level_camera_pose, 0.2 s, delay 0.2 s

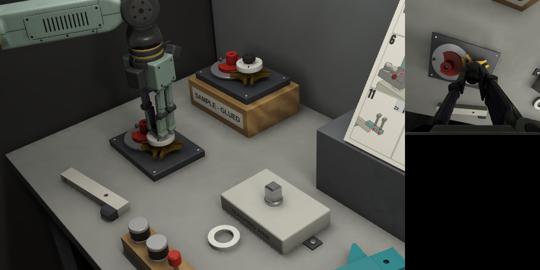R -147 582 957, 0 100 0, 80 0 -60, 26. Base. Camera 664, -6 54 84, 99 10 0
R463645489500600500580500440026 B500500500

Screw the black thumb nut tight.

R463645489500600499565499424001
